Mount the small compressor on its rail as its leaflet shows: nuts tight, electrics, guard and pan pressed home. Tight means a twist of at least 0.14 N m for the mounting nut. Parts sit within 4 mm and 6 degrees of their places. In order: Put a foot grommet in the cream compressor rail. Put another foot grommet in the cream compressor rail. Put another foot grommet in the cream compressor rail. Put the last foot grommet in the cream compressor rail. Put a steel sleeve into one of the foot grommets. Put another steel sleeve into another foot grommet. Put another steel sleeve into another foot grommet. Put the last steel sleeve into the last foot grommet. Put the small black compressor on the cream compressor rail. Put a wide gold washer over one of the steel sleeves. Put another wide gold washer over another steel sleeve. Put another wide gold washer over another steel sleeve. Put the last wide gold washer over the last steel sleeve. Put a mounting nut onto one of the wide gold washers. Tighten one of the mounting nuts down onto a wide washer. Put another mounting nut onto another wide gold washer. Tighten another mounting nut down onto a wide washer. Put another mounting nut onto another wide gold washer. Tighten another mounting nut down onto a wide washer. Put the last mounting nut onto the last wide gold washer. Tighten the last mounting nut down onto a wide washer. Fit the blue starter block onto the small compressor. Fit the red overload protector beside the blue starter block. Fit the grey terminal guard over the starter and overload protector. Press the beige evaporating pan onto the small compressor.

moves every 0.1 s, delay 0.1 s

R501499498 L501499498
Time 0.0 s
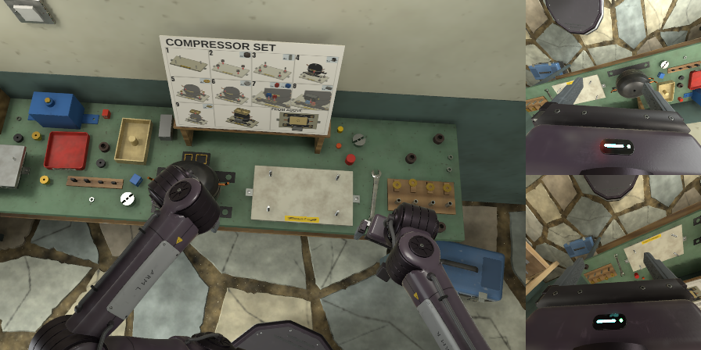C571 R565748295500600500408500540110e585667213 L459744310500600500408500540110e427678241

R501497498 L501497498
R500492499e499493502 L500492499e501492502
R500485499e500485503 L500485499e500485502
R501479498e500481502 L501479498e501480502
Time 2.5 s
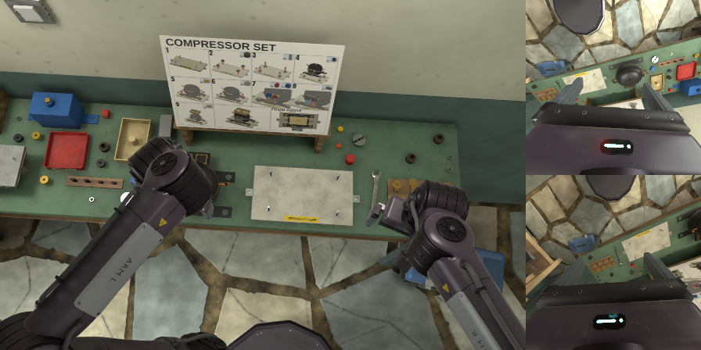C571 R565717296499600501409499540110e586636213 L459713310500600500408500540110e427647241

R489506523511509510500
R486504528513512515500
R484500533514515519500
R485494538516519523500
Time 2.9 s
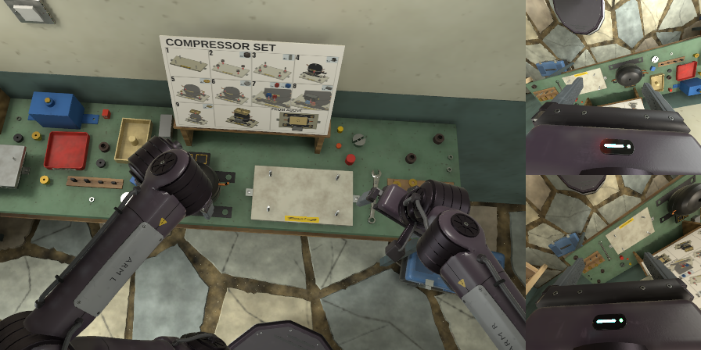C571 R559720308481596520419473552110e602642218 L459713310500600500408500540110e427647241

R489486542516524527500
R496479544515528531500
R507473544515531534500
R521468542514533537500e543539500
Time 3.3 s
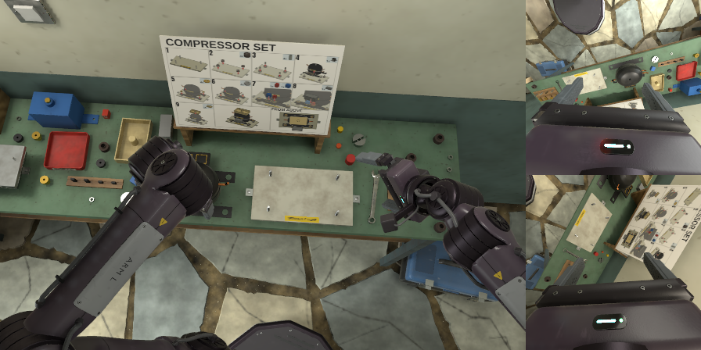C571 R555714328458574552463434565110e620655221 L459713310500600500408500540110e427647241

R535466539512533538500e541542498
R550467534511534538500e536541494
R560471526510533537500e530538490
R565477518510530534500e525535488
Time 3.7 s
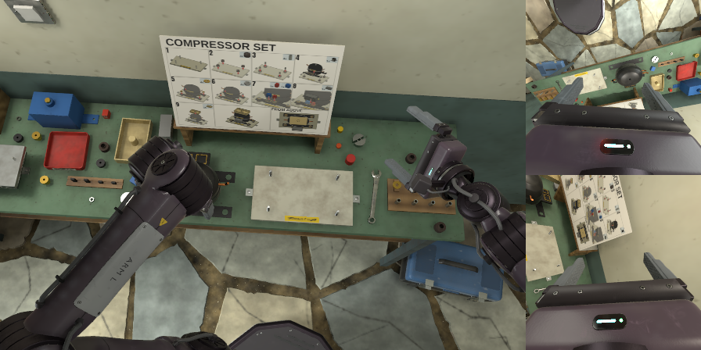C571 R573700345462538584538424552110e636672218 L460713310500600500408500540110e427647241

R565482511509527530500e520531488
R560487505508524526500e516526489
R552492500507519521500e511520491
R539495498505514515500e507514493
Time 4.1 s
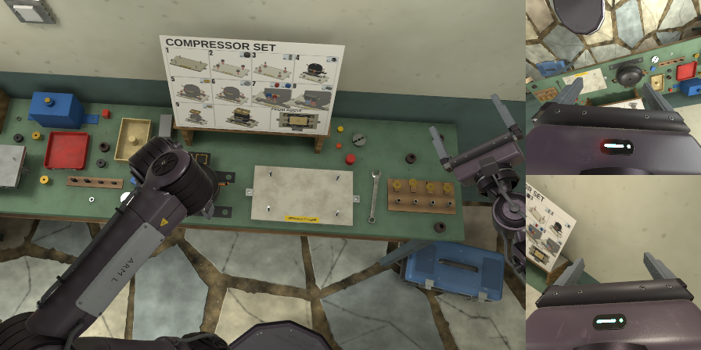C571 R600693350487515598583447519110e643683212 L460712310500600500408500540110e427647241

R524497498503509509500e504509497
R510498498
hold
hold
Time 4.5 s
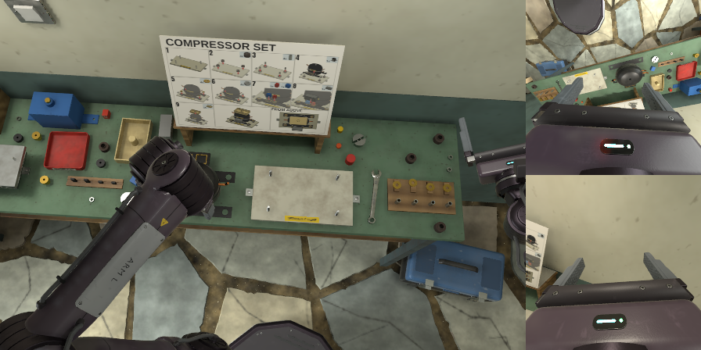C571 R610692349496510599590456508110e645686210 L460712310500600500408500540110e427647241

hold
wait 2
R500499498
R500498497
hold
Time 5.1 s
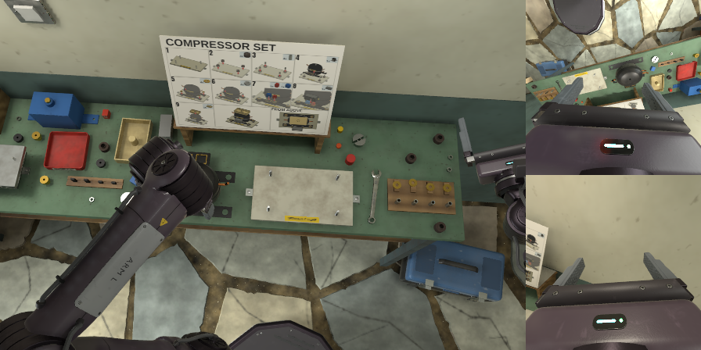C571 R609692349496510599589456508110e645686210 L460713310500600500408500540110e427647241

hold
hold
hold
R500500499500501501500
R499500500501503504500
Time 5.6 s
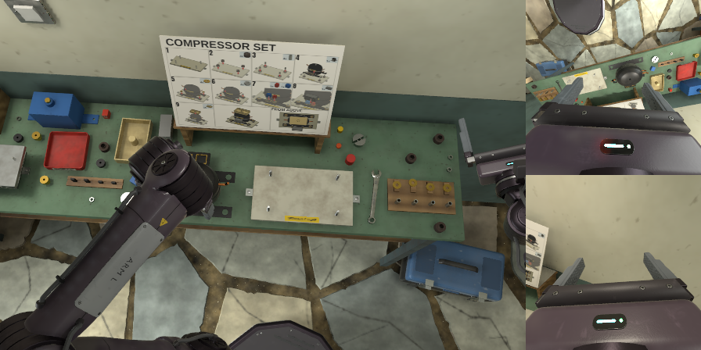C571 R609692349497510599590457507110e645686210 L460713310500600500408500540110e427647241

R499500502502504507500e500508508
R500500504503506509500e500513511
R501502505504508512500e499516513
R503503504505510516500e499519514
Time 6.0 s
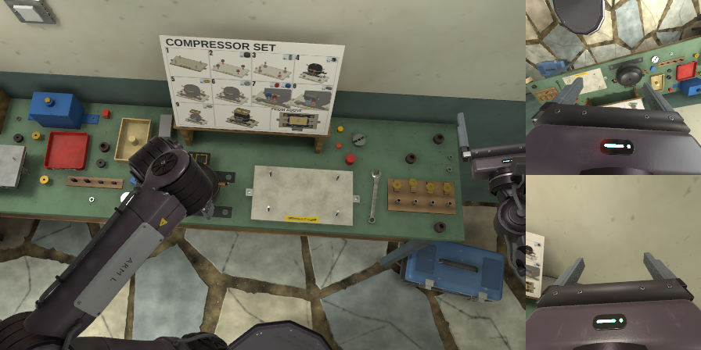C571 R609693351505506600595470497110e644691214 L459713310500600500408500540110e427647241

R506505503506512519500e498522515
R508508501506513521500e497525516
R512511499506515523500e497530516
R517514496507518526500e495532515
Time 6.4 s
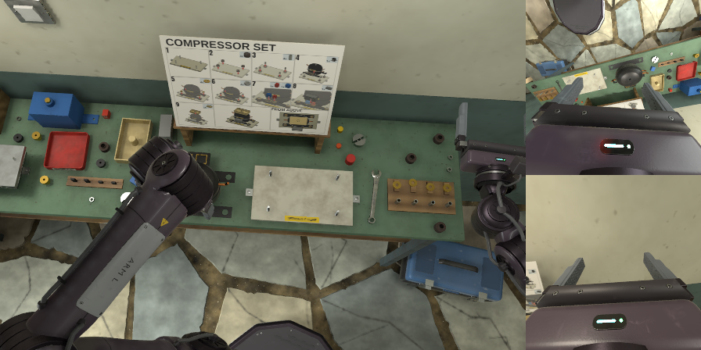C571 R613697353524502597597503476110e644702220 L459712310500600500408500540110e427647241

R522520491506520527500e495534512
R525526487506521528500e493537510
R528530482506523528500e492537507
R529535477505524527500e491537505
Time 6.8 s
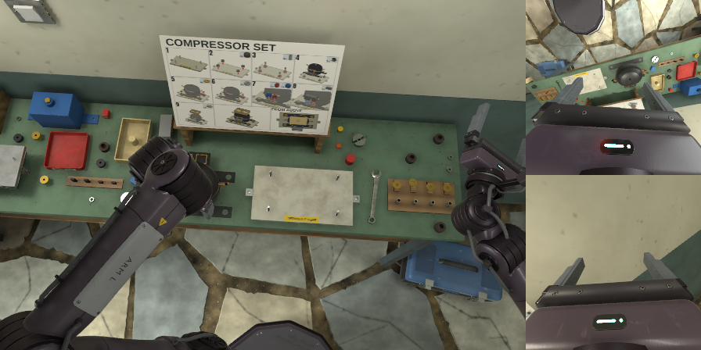C571 R624708348552511585574545449110e641718224 L459713310500600500408500540110e427646241

R530539473504524526500
R529541470503525524500
R526541468502525522500
R521540467501523519500
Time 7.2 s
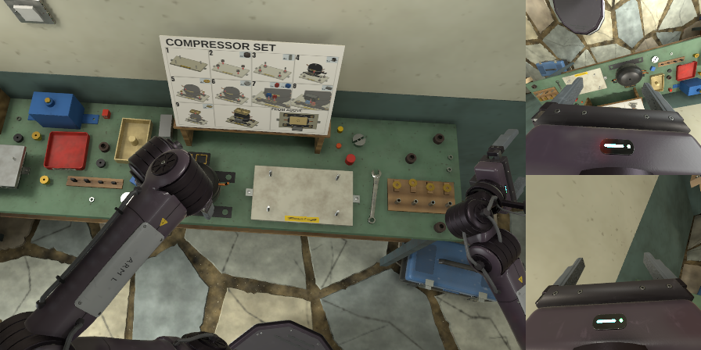C571 R637727335572531562529568432110e637734223 L460712310500600500408500540110e427647241

R517536467500521516500
R514530470500518513500
R511524475500515510500e492516498
R507518481499511507500
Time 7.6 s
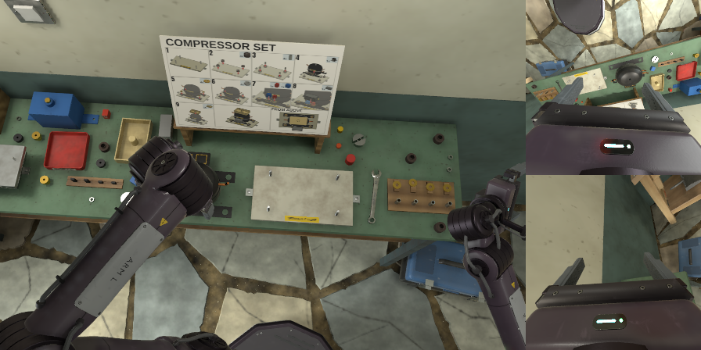C571 R644741322578547540494571429110e633743220 L459713310500600500408500540110e427647241

R503510489499506504500
R501503495500503501500
hold
hold
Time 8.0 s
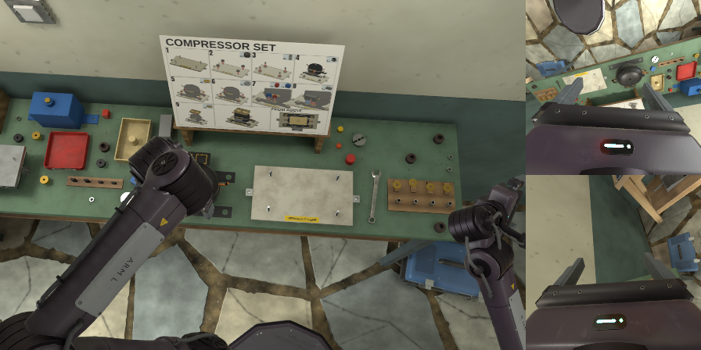C571 R644744320579550535487570430110e632744220 L459713310500600500408500540110e427647241

R501498499 L500498498
R501492499e499493501 L500492498e501492503
R500484498e499485501 L500484498e501484503
R499478498e499480502 L500477498e502479502
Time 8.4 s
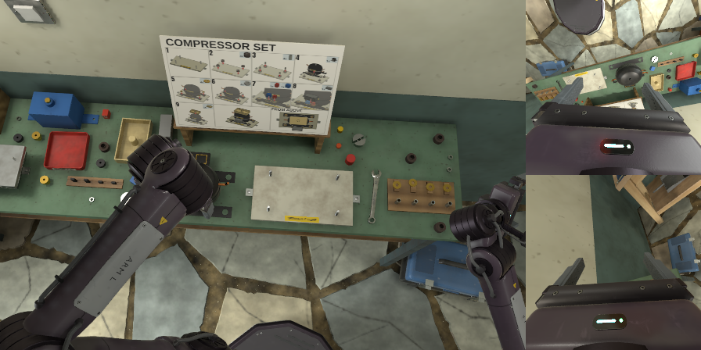C571 R644740320579550535487570429110e632741220 L459709310500600500408500540110e427643240

R500474498e499480503 L500474498e505477502
R500476499e499480503 L500477499e504478502
R500480499e499481502 L501480499e502480503
R500482499e499481501 L501481498e501481503
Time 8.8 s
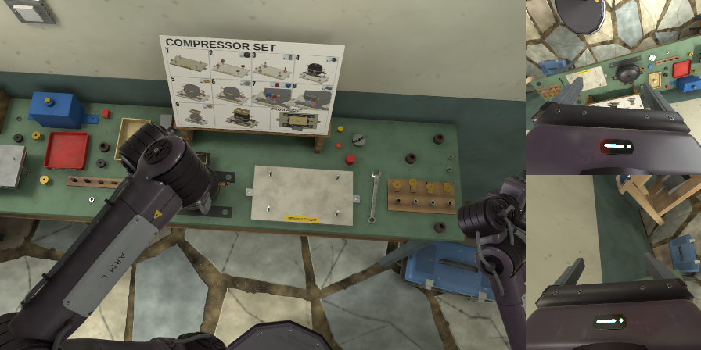C571 R644730320579550535487570429110e632732221 L460699310500600500408500540110e428634240

R500486499e500481499 L500486498e498483504
R500493498e500487499 L499493498e497489504
Re500495500
hold
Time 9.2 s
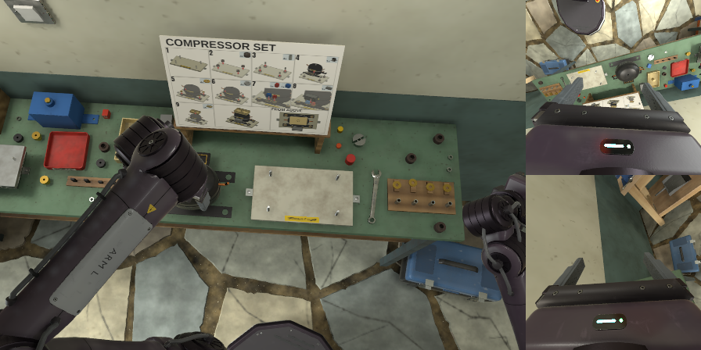C571 R644727320579550535487570429110e632727220 L459695310500600500408500540110e427629241

L501499499
hold
B501500501
B507502506
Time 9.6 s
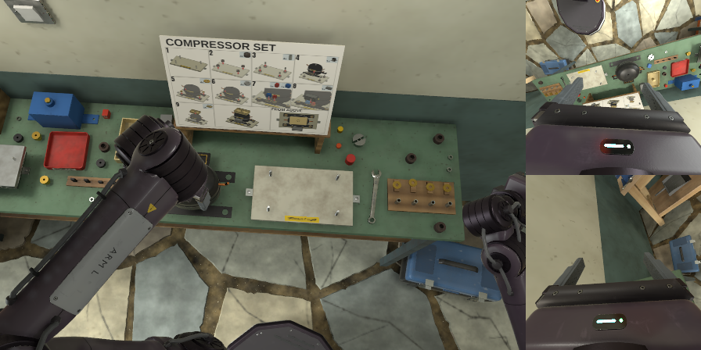C571 R644726320579550535488570429110e632727220 L460695310500600500408500540110e427629241

B517505515
B528507524
B534509529
B534509530
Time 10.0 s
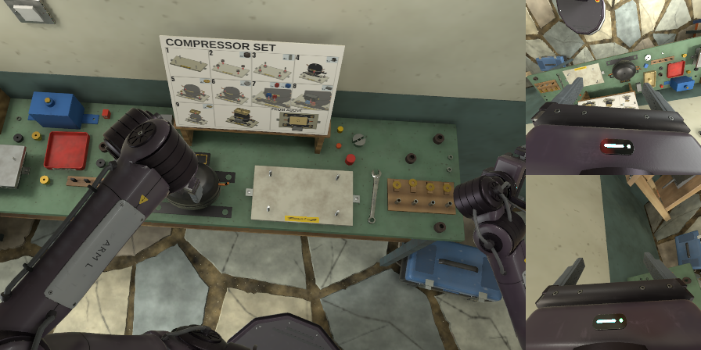C571 R638726339576550541492570429110e632727239 L454695316500600500406500533110e426629246

B528508525
B518505516
hold
hold
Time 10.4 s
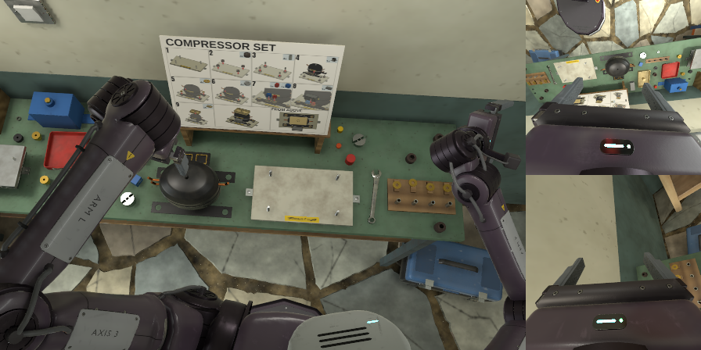C571 R630727357574550544496569428110e631727253 L448696325500600499404500528110e425629249

B499500500
B502500502
B504501503
B506501504
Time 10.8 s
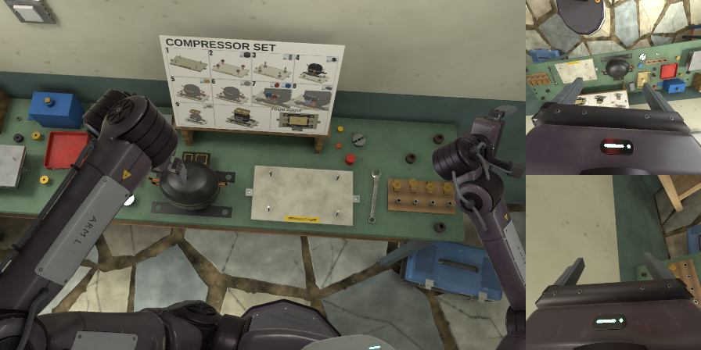C571 R631726354574550545496570429110e630727255 L448694321500600500404500528110e425629250

B507502505
B507502506
B506502506
B507502507
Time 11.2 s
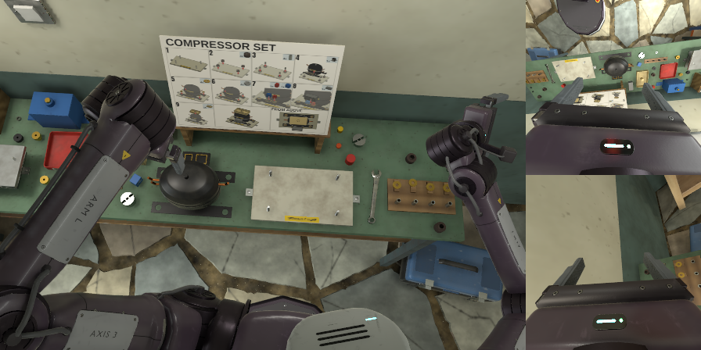C571 R628726361573550546498570428110e630727260 L446695325500600500404500526110e424629251

B508502507
B509502507
B509502508
B510502509
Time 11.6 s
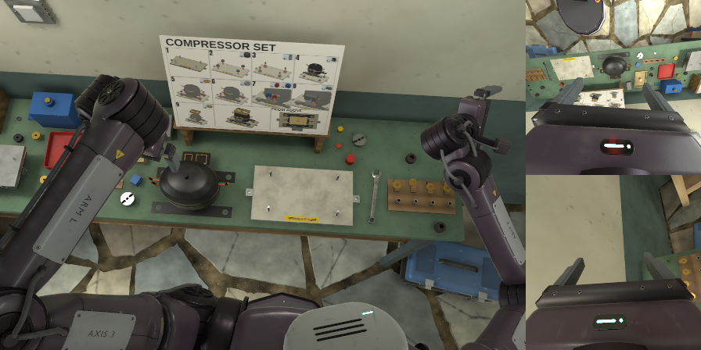C571 R625726367572550548499570428110e629727266 L444695327500600500403500524110e424629253

B510503509
B510503509
B510503509
B510502509
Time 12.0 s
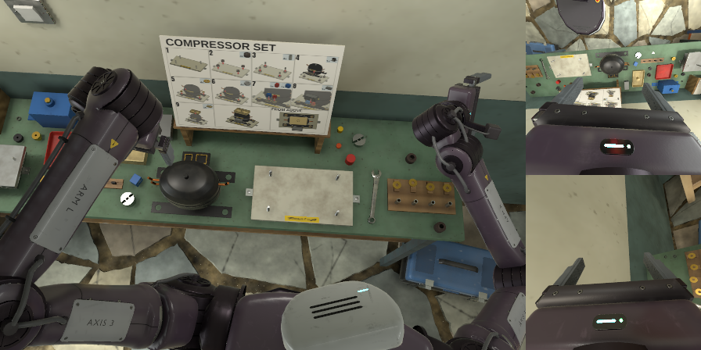C571 R620726374571550550501570428110e628727274 L441695329500600500402500521110e422629255

B510502508
B509502508
B509503508
B509503508
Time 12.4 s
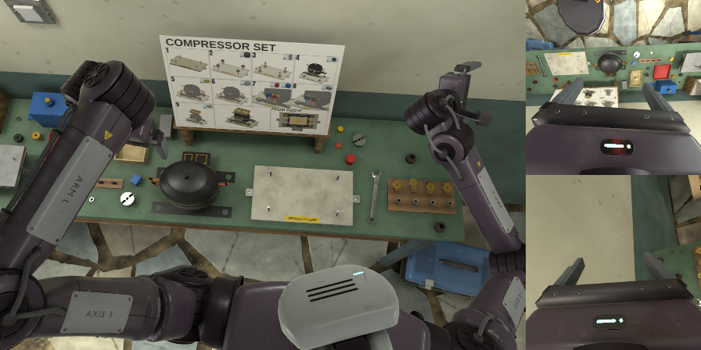C571 R617726382569550552503570428110e626727281 L438695332500600500402500519110e422629257

B509502508
B508502507
B507502506
B506501506
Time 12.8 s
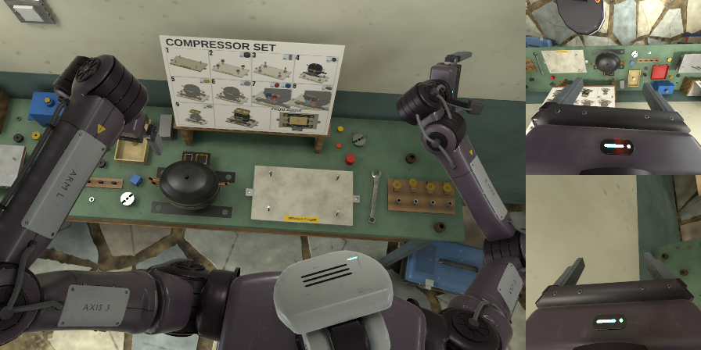C571 R613726387568550553505570428110e625727287 L436695333500600500401500517110e421629258

B506501505
B505501504
B504501503
B503501503
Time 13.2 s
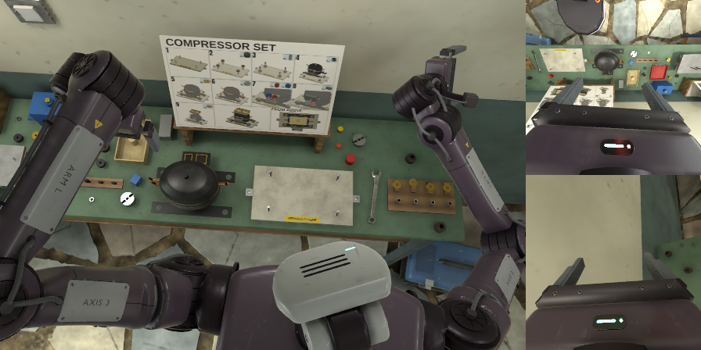C571 R611726391568550554506570428110e624727291 L434695334500600500401500515110e421629259

B502501502
hold
B501500501
hold
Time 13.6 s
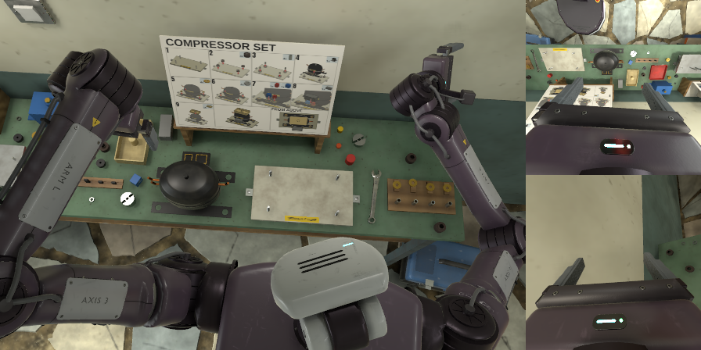C571 R610726392567550554506570429110e624727292 L434695335500600500401500515110e420629260

R501500499 B502500501
B503501502
B504501503
B504501504
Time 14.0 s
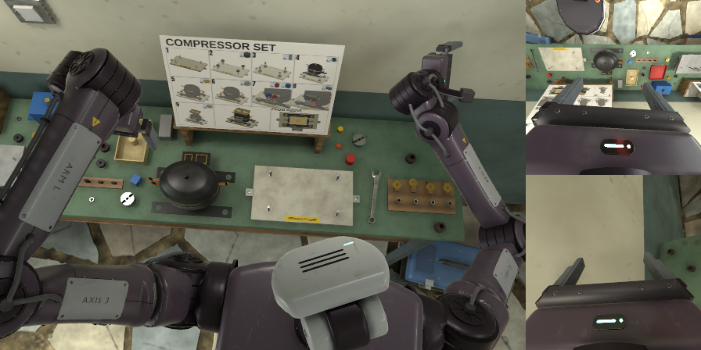C571 R609726394567550555506570429110e623727294 L433695335500600500401500514110e420629260

B504501504
B504501504
B504501504
B505501504
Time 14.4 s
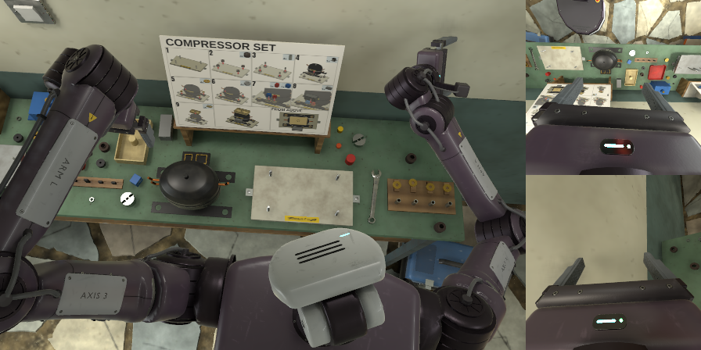C571 R606726397566550556507570429110e622727297 L432695336500600500401500513110e420629261

B504501503
B503501503
B503501502
B502501502
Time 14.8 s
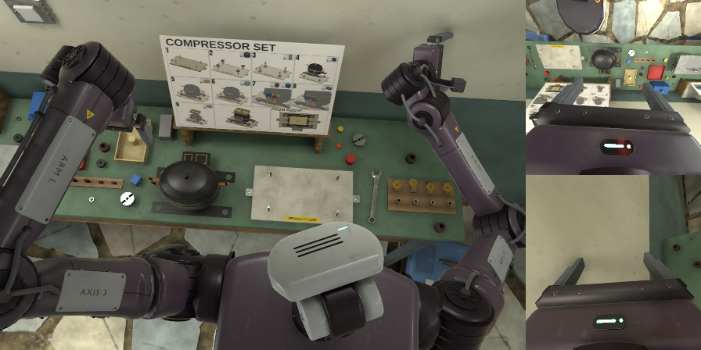C571 R605727399566550556508570429109e622727300 L431695337500600500401500512110e419629261

hold
hold
hold
R500499499500500500500
hold
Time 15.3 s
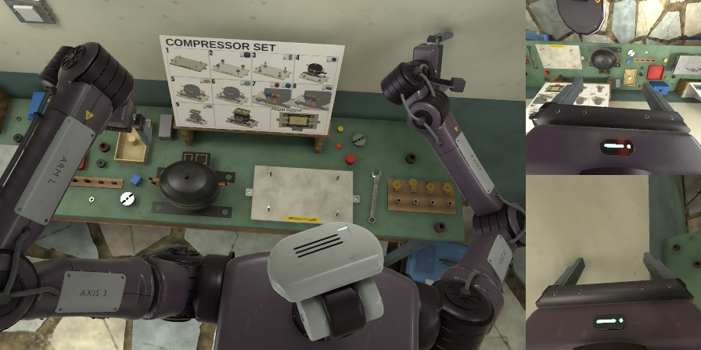C571 R605727399566550556507570429109e621727300 L431695337500600500401500512110e419629262

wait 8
R500499499
hold
hold
hold
hold
R501503494500502502500
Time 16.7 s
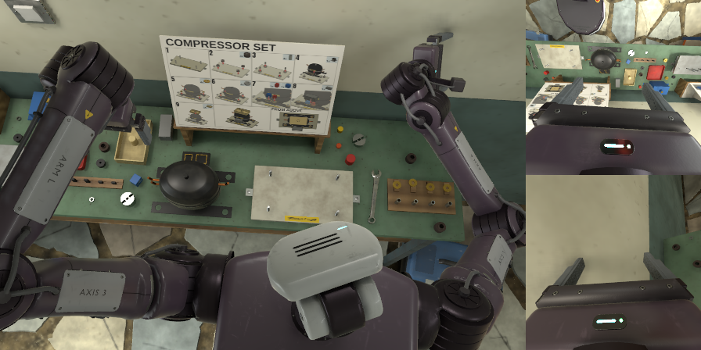C571 R605727399566550556507570429110e621727300 L430695337500600500401500512110e419629262

R502509487500504504496
R504516479500507506500
R506522471500511508491
R506526467501512510500
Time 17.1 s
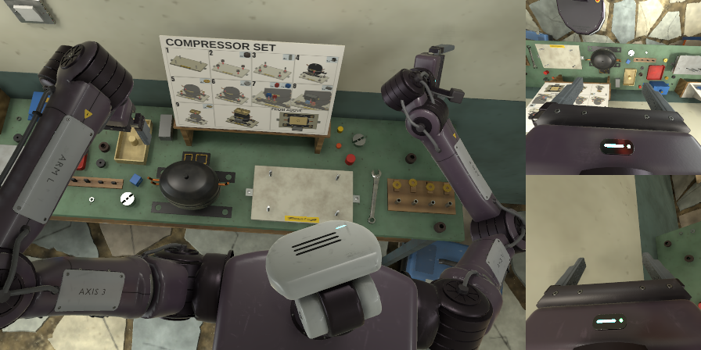C571 R606732393567555550496570428101e622730297 L430695337500600500401500512110e419629262

R506525468501512510500
R504515480500508506500e502506491
R501505493e503497500
R500501498499501501496e503494502
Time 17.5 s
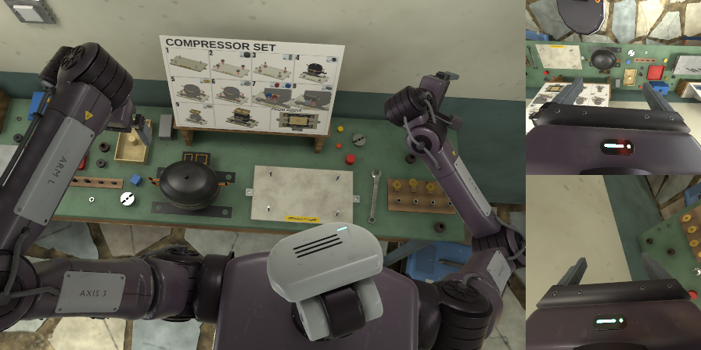C571 R608741382566563541478569431101e624734291 L430695337500600500401500512110e419629262

R502509490500504504500e503500496
R504519478501509508500e503506488
R504516480500507507500e504503491
R503505491500503503500e504496500
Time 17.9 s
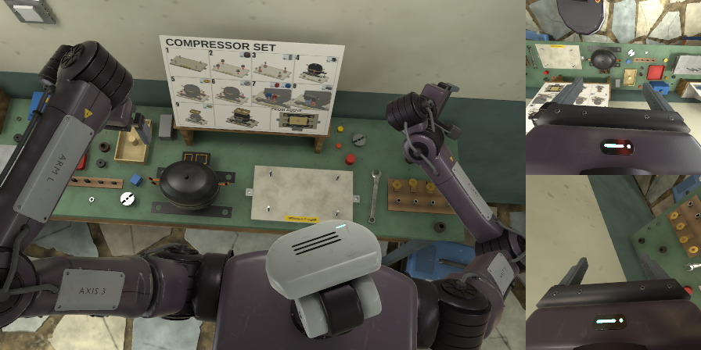C571 R609747376564568536466566433097e626735287 L430695337500600500401500512110e419629262

R501501498500501500496e503494504
R502508497500503503500e500499501
R503519492501508508495
R505526489502511511500
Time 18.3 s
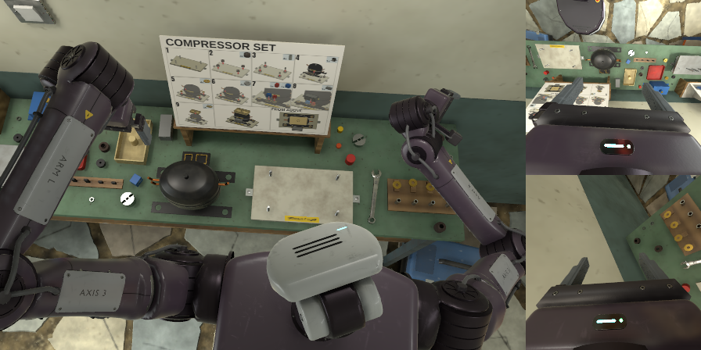C571 R610750375563571533461565435088e627734287 L430695337500600500401500512110e419629262

R506528489502511512496e494512491
R506528491502511512500e492512493
R505527493503511512496e488515492
R505527494503511512500
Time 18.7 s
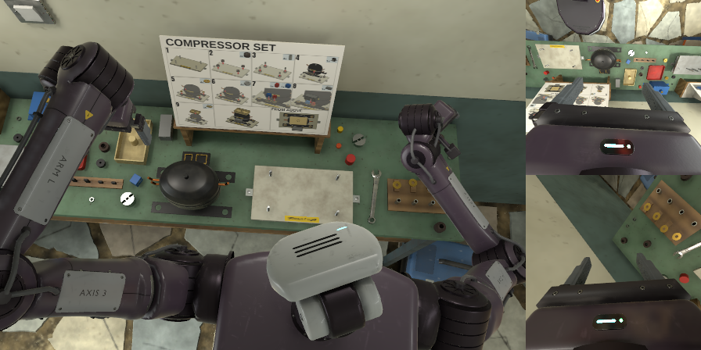C571 R612764371552582525436556448080e623741282 L430695337500600500401500512110e419629262

R505526494502511512496
R504526494502511512500
R505526493502511512496
R505526493502512512500
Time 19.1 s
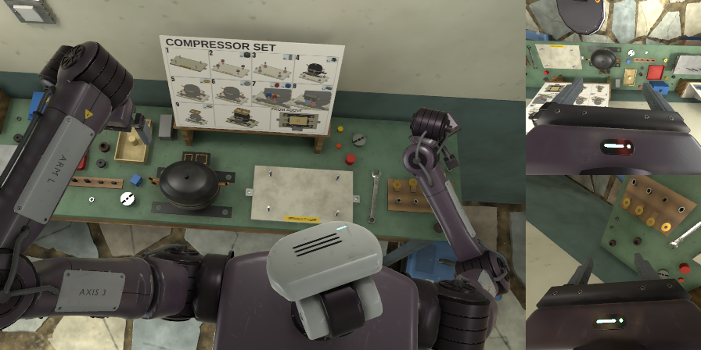C571 R614776369539590519418544462072e615749277 L430695337500600500401500512110e419629262

R505527493502512512495
R505527493502511512500
R505526493501511511496
R504525491499512510500
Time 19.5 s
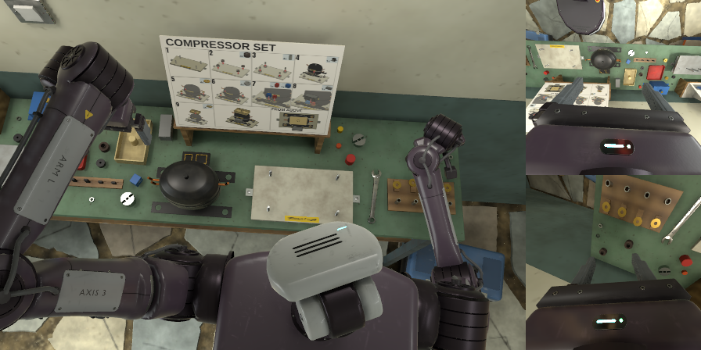C571 R616788366525596516406528479063e603756274 L430695337500600500401500512110e419629262

R504524490497512510496
R504523490496512510500
R504523489496513509495
R505523489496513509500
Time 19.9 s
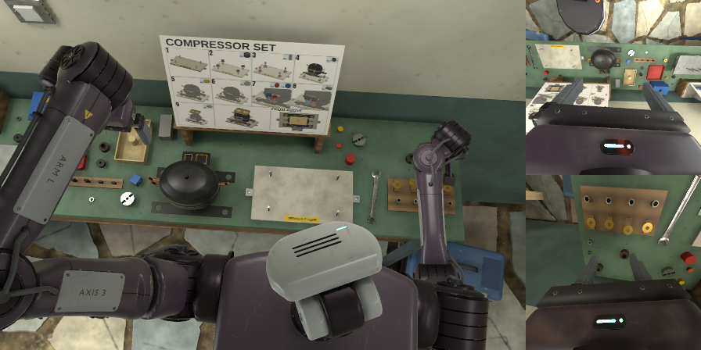C571 R618799362512599507401512497054e595759275 L430695337500600500401500512110e419629262

R504522490495512509496
R503518492496509508500
R502512494498506505500
R501506496499503502500
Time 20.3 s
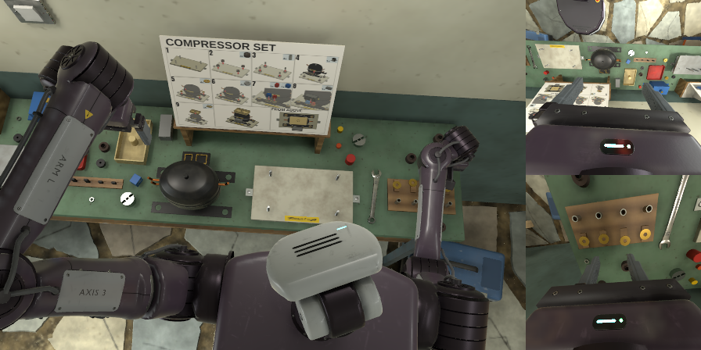C571 R619808358501600500401501511050e590759278 L430695337500600500401500512110e419629262

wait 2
R501499499500500500500
hold
L500500499
L499501501501501500500
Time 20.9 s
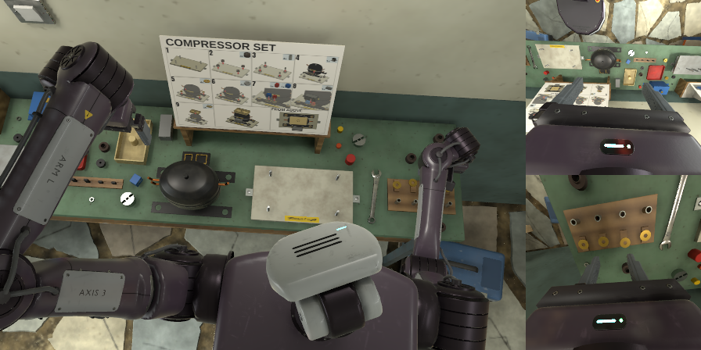C571 R619808358500600499401500512050e590759278 L430695337500600500401500512110e419629262

L496502505502503501500
L492504509504505502500e492506507
L489507513505507503500e486510509
L486509518506508503500e485512510
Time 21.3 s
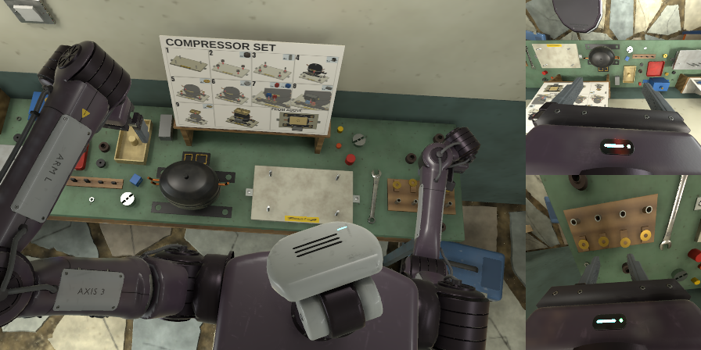C571 R620808358500600499401500512050e590759278 L428697341498600504402498518110e415632264

L484510522507509504500e483515511
L482512525509510505500e481519512
L480513529510511506500e479523512
L479515531511511507500e479526514
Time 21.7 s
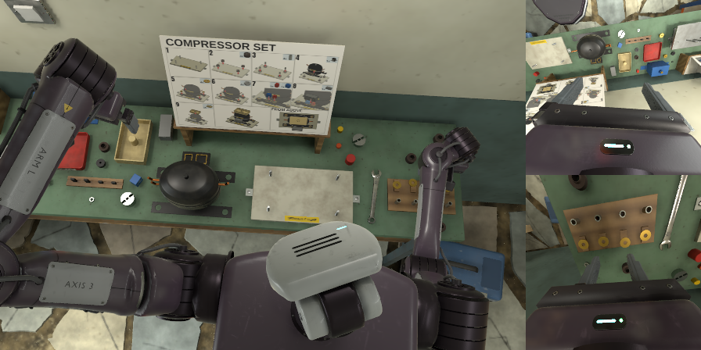C571 R619808358500600499401500512050e590759278 L420702352493598516406488531110e407640268

L478516533512511508500e478529514
L476518535512510509500e478533515
L475520535512509510500e480537515
L475521534512508510500e482540514
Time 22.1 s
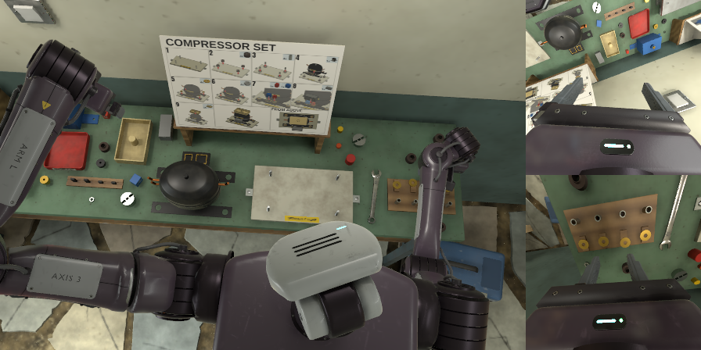C571 R619808358500600499401500512050e590759278 L409710367486593534414471543110e397655274

L474522531511506511500e484542514
L474524528510504513500e487544514
L474526524509502514500e490547513
L474527519507500514500e494547511
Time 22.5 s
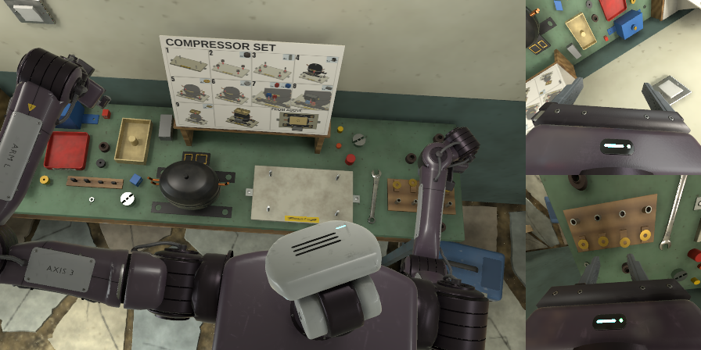C571 R619808358500600499401500512050e590759278 L397721382474583549425450544110e391675279

Re502499504 L474529513505499514500e497547509
Re500496505 L475531507503497514500e500547507
L478531503501496514500e503545506
L479536494498495513500e506546504
